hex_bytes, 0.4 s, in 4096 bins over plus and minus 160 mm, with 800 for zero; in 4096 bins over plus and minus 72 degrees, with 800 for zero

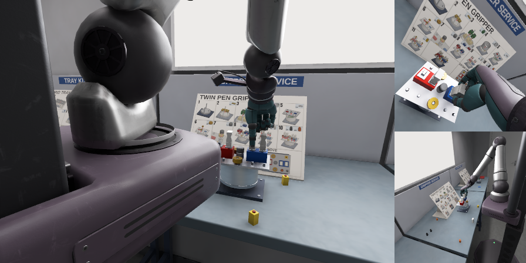R 160 157 570, 1 100 1, 33 -1 94, 16, tips 15 25 125, 15 69 125, 6 43 74, -10 40 66, -22 39 59. Base. Camera 311, 0 23 97, 100 -1 0

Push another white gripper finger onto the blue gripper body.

800800800800800800EAD7FF8527FD7FE7B57FF800800800800800800800800800800800800
